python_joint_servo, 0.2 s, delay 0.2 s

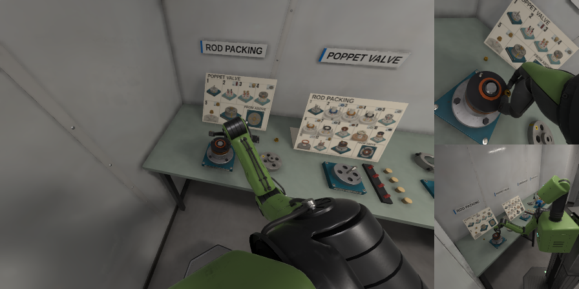R joints 18 19 115 -102 31, 523 -293 107, 0 0 -100, 85 -52 0, 10, tips 20 29 107, 18 64 108, 7 44 70, -10 42 62. Torso joints 735. Base. Head -26 49. Camera 119 -36 638, 60 -29 -75, -44 -90 0
arm.servo_j([0.319, 0.332, 2.012, -1.772, 0.537])
arm.gripper.move(0.010)
arm.move_thumb(0.020, 0.029, 0.107)
arm.move_index(0.018, 0.064, 0.108)
arm.move_middle(0.007, 0.044, 0.070)
arm.move_ring(-0.010, 0.042, 0.062)
torso.move(0.735)
base.move(0.000, 0.000, 0.000)
head.move(-0.451, 0.849)

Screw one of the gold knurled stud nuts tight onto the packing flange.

arm.servo_j([0.320, 0.327, 2.010, -1.771, 0.537])
arm.gripper.move(0.005)
arm.move_thumb(0.005, 0.033, 0.106)
arm.move_index(0.029, 0.059, 0.108)
